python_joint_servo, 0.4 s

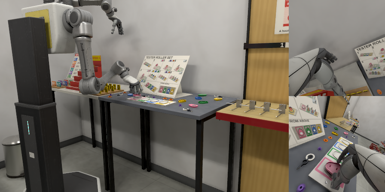R joints -6 7 -14 111 -34 -103 106, 434 -365 890, 22 -3 -97, -11 -99 0, 23, tips 15 23 122, 17 75 124, 7 49 68, -11 47 61. L joints 115 37 -89 78 -95 72 -112, 674 -40 1348, 0 0 -100, -100 0 0, 104, tips 9 10 133, 25 -112 135, 7 -113 135, -11 -113 131. Torso joints 892. Base. Camera -933 -1251 1196, 84 51 -19, 51 -86 -3
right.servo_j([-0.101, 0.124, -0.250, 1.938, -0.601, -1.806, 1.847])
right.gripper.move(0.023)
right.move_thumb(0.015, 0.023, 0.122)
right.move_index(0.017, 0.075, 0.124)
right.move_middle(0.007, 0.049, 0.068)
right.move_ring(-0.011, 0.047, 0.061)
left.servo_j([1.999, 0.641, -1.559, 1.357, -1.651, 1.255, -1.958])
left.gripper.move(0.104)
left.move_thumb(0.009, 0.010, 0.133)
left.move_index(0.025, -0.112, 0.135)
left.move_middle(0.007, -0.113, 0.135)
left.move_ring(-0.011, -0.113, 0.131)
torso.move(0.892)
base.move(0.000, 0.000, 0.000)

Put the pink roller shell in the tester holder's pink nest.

right.servo_j([-0.106, 0.115, -0.246, 1.911, -0.604, -1.792, 1.868])
right.gripper.move(0.007)
right.move_thumb(0.015, 0.029, 0.121)
right.move_index(0.018, 0.068, 0.122)
right.move_ring(-0.011, 0.047, 0.060)
